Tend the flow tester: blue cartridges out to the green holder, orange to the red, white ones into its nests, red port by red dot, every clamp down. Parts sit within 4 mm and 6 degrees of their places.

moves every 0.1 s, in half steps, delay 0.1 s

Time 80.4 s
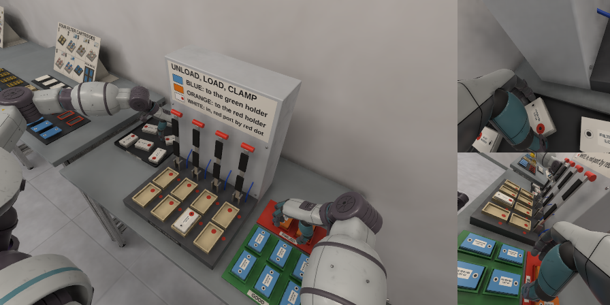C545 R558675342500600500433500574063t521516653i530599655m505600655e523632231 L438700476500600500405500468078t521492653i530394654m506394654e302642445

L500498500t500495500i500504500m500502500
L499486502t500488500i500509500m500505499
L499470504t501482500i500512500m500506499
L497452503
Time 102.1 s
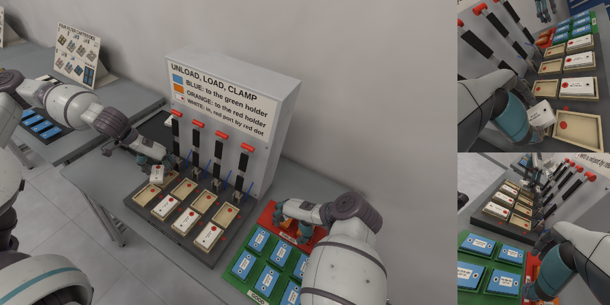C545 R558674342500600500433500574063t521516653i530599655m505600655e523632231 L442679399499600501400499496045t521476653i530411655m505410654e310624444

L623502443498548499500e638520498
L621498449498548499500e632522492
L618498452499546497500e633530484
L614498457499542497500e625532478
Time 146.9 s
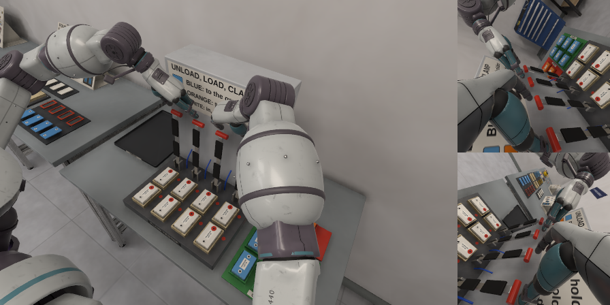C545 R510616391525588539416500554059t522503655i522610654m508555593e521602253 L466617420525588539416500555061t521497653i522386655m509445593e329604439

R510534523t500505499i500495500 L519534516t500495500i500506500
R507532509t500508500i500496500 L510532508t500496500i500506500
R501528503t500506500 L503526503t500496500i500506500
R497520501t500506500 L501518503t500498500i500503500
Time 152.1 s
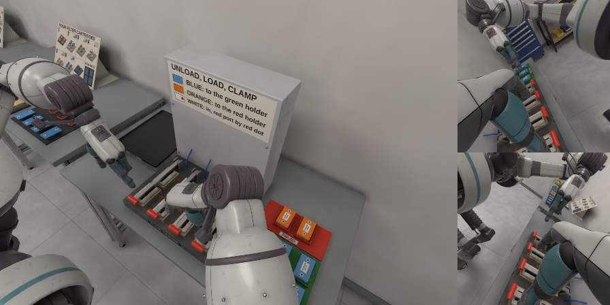C545 R480644329500600500416500554078t521491653i521624654m508555593e518636218 L421643366501600500416500554077t521508653i521376654m509446593e306612441

hold
hold
hold
hold
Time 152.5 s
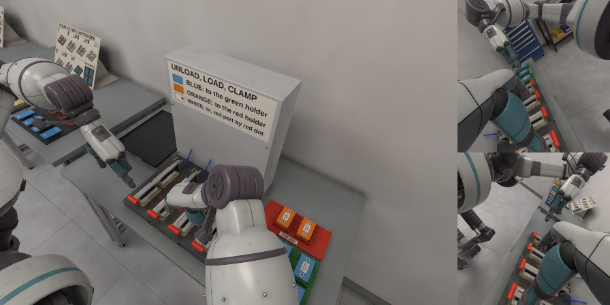C545 R480644329500600500416500554078t521491653i521624654m508555593e518636218 L421643366501600500416500554077t521508653i521376654m509446593e306612441

done
